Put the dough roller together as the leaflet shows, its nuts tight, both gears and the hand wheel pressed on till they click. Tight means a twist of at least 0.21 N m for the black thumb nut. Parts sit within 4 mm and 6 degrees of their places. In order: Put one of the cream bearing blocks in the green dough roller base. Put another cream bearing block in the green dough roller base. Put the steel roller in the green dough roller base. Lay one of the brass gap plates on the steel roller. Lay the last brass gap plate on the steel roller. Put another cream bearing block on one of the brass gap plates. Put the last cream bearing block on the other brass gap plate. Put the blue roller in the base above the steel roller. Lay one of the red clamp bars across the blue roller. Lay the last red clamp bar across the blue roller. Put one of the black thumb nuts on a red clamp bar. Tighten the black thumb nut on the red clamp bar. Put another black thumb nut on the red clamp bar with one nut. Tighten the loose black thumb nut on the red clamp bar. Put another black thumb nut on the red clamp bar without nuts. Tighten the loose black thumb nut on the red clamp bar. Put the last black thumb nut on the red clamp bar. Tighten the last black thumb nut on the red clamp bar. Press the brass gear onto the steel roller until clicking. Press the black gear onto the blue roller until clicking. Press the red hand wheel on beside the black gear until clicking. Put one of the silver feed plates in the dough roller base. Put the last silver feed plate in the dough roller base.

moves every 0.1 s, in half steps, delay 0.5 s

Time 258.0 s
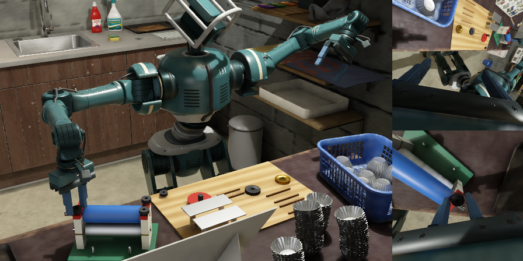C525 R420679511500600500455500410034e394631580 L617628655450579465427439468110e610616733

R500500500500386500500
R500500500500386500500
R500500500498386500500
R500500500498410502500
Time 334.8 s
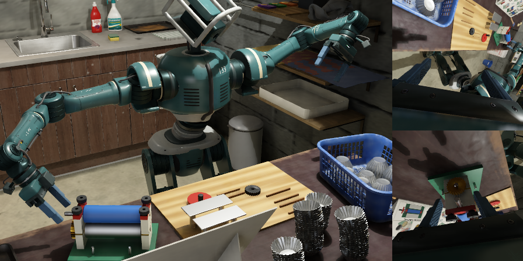C525 R410683518558581500498501600068e384637592 L617628655450579465427439468110e610616733

R611486553462426493500
R608496550464424491500
R604502548463424489500
R602506549462424485500
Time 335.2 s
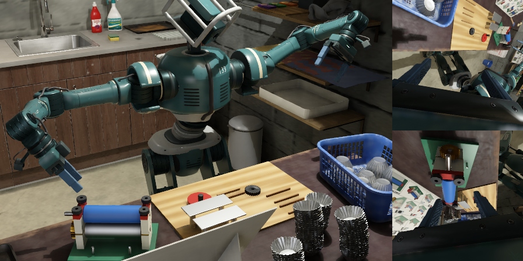C525 R426664526557582506461521590068e383634595 L617628655450579465427439467110e610616733

R597508548462424483500
R595512546464424483500
R595514546464426483500e525502464 Le500502500
R595516544463428479500
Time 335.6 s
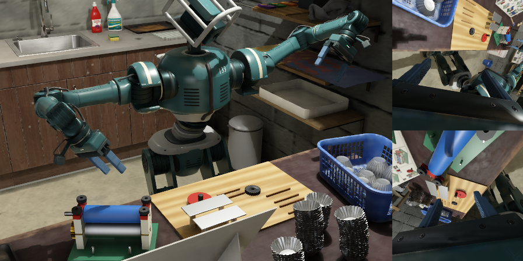C525 R449662537556582515423544546068e384635593 L617628655450579465427439467110e610616733

R593516545463428477500
R593522545464428475500
R595524546464426473500
R597524548465428470500
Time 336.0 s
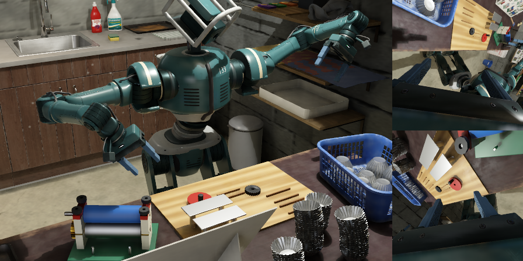C525 R467664546555580523418557493068e387636588 L617628655450579465427439467110e610616733

R597526546465428470500
R597532548465430468500
R602534549466432464500
R604538550466432464500e584538461
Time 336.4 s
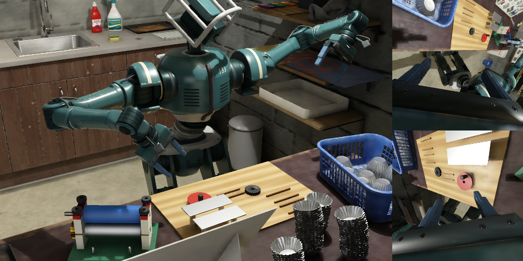C525 R488669556554578532449560438068e395638579 L617628655450579465427439467110e610616733

R606540548468434464500e591538465
R606544548470438463500e594540473
R604548548470444463500
R592552543475452468500
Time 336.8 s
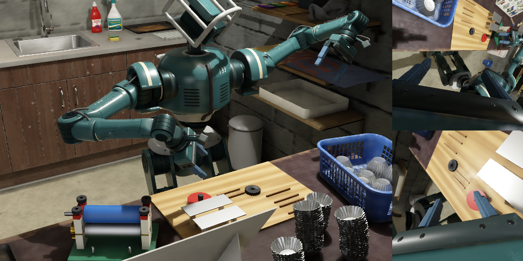C525 R509675566552575540503545411068e408644569 L617628655450579465427439467110e610616733

R570558533483468479500
R547550519491484487500
R522528508
R504508501
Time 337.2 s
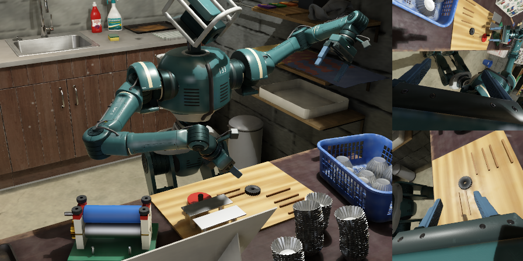C525 R532684577550571549555517418068e428652561 L617628655450579465427439467110e610616733

hold
hold
R505524503
R510546510
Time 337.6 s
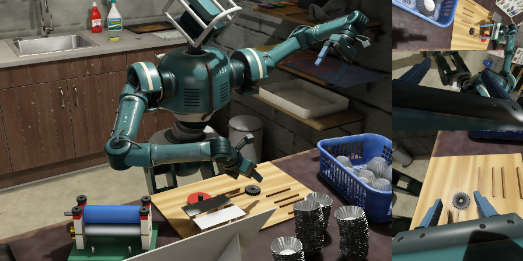C525 R545694583550569552573499431068e443661561 L617628655450579465427439467110e610616733

R511554512
R510550510
R508540509
R507526507
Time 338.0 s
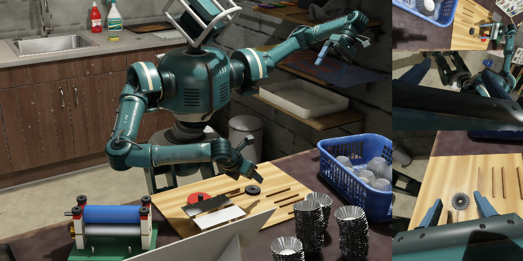C525 R546695584550569552572499431068e444661561 L617628655450579465427439468110e610616733

R502512502
hold
R500502500
hold
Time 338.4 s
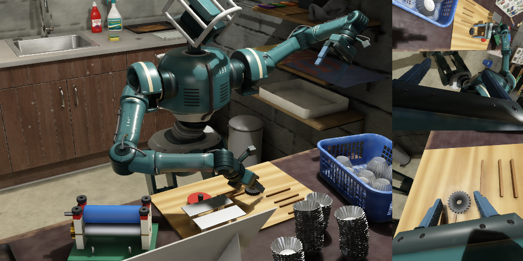C525 R548706586550569552573499431068e446666562 L617628655450579465427439468110e610616733

R500500500
hold
R500500500500500500460
R500500500500500500460
R500500500500500500460
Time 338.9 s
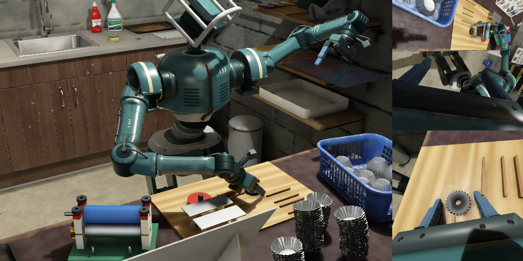C525 R548708587550569552572499431068e447668563 L617628655450579465427439468110e610616733

R500500500500500500460
R500500500500500500460
R500500500500500500490
R500492500500500500490
R500476500500500500490
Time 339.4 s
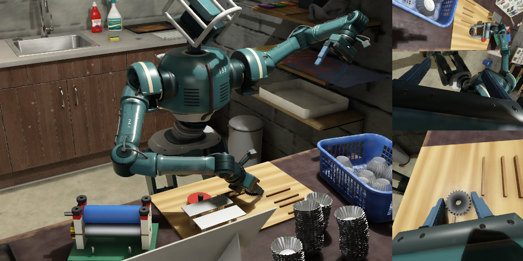C525 R548708587550569552572499431052e447668563 L617628655450579465427439468110e610616733

R500458500
R500444500
R500440500
R500446500
R500462500
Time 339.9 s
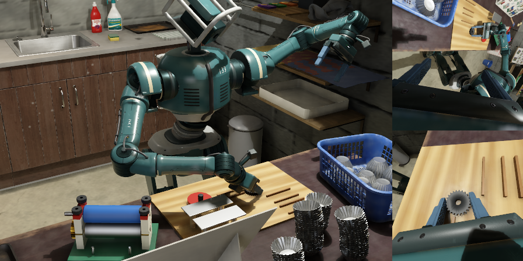C525 R548707587550569552572499431048e447667563 L617628655450579465427439468110e610616733

R500480500
hold
hold
hold
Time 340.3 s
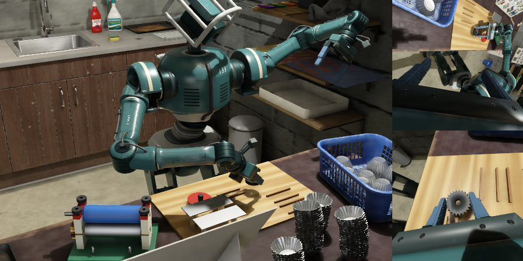C525 R548697587550570552572499431048e447663561 L617628655450579465427439468110e610616733

R471494486506512509500
R437486470514528518500
R410480457521542524500e405468505
R397478453526550529500
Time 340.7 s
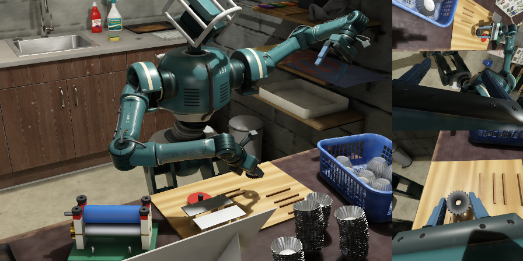C525 R548692587550569552572499431048e447661560 L617628655450579465427439468110e610616733

R390476449531558533500
R388476449533562534500
R390474449535564534500
R390474449539566533500
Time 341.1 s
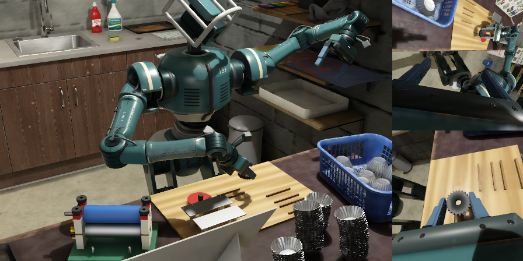C525 R537690581551571549558513419048e435657561 L617628655450579465428439468110e610616733

R394476450539568531500
R396478450538570529500
R399478453540570527500
R399478453542570526500
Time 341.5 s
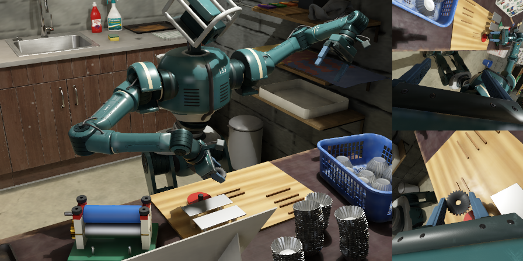C525 R516685572554573542517539410048e417651565 L617628655450579465428439468110e610616733

R398476451544570524500
R401478453543568522500
R401478453543570522500
R403478452545570520500
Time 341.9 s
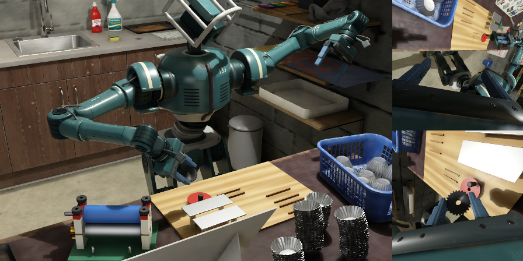C525 R490679560558574533457563435048e395642580 L617628655450579465428439468110e610616733

R401478453544570516500
R396476452546570515500
R396476452546568513500
R394476450547570511500
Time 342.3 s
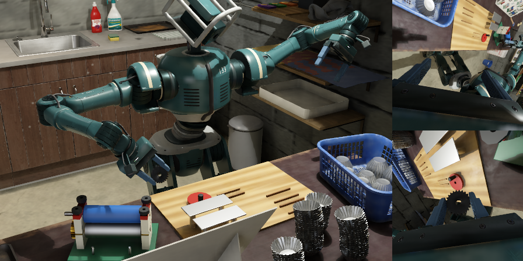C525 R471675551561575527427566482048e387638588 L617628655450579465428439468110e610616733

R392480448549570509500
R390482449546568507500
R387490447546564505500
R389502447544560503500
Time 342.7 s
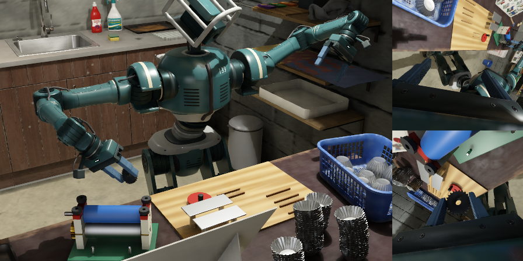C525 R450670540564575519426553542048e382635596 L617628655450579465428439468110e610616733

R396526450542556504500
R407548453537550503500
R441578469525534501500
R476594484511516502500
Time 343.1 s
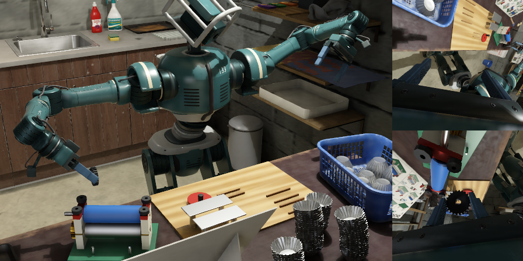C525 R426665529567573510459526587048e381634598 L617628655450579465428439468110e610616733

R507580493502504502500
R522556498e498504500
R520528500e496496503
hold
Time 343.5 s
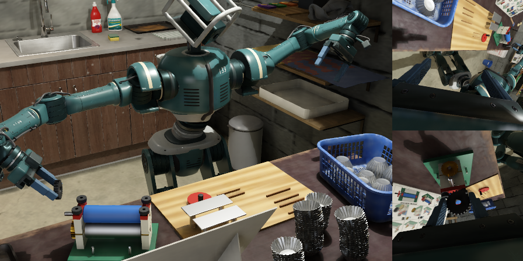C525 R404674519570572504498496600048e387638588 L617628655450579465428439468110e610616733

R500500500
hold
hold
R502502498
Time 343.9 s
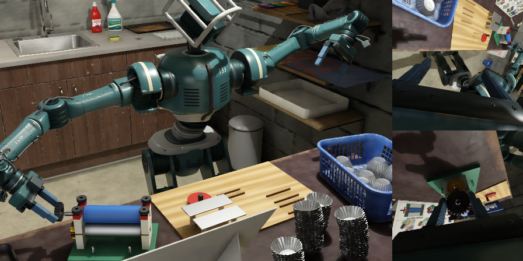C525 R406687518569572504500495600048e388640588 L617628655450579465427439467110e610616733

R504504497
R506502499
R508500500
R510500500
R512500500
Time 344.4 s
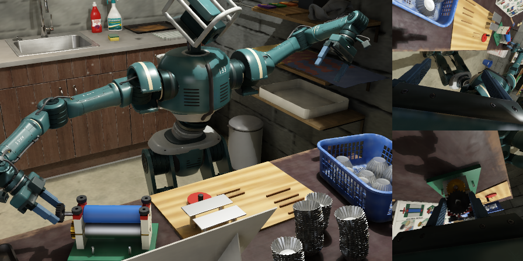C525 R406687518569572504500495600048e387640588 L617628655450579465427439468110e610616733

hold
hold
hold
R510500500
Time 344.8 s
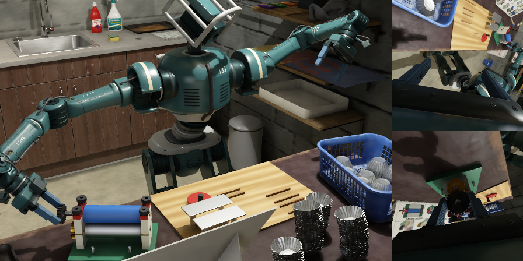C525 R407688518569572504500495600048e388640588 L617628655450579465427439468110e610616733

R522500500
R527500501502500502500
R523500502
R518500500500500500500
